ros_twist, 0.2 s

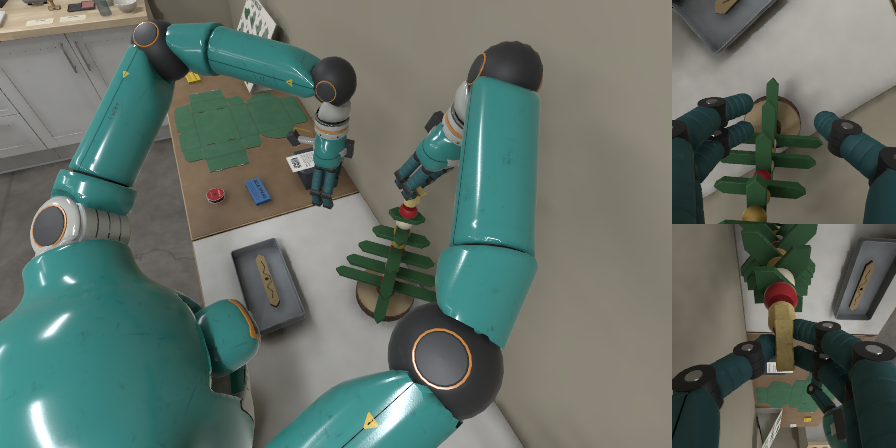R 524 20 1242, -1 31 -95, -100 4 3, 6, tips 0 -12 145, 12 11 146, -12 11 146. L 441 166 1143, -3 -1 -100, 76 65 -3, 45, tips 0 32 145, 12 -31 147, -12 -31 146. Base. Camera 181 -255 1646, 35 52 -78, 85 -53 2

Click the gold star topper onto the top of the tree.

right_twist: {linear: {x: -0.001, y: 0.001, z: -0.031}, angular: {x: 0.00, y: 0.00, z: 0.00}}
right_gripper: {position: 0.000}
right_thumb: {thumb_x: 0.000, thumb_y: 0.000, thumb_z: 0.000}
right_index: {index_x: 0.000, index_y: 0.000, index_z: 0.000}
right_middle: {middle_x: 0.000, middle_y: 0.000, middle_z: 0.000}
left_twist: {linear: {x: 0.000, y: 0.000, z: 0.000}, angular: {x: 0.00, y: 0.00, z: 0.00}}
left_gripper: {position: 0.046}
left_thumb: {thumb_x: 0.000, thumb_y: 0.000, thumb_z: 0.000}
left_index: {index_x: 0.000, index_y: 0.000, index_z: 0.000}
left_middle: {middle_x: 0.000, middle_y: 0.000, middle_z: 0.000}
cmd_vel: {linear: {x: 0.000, y: 0.000}, angular: {z: 0.00}}
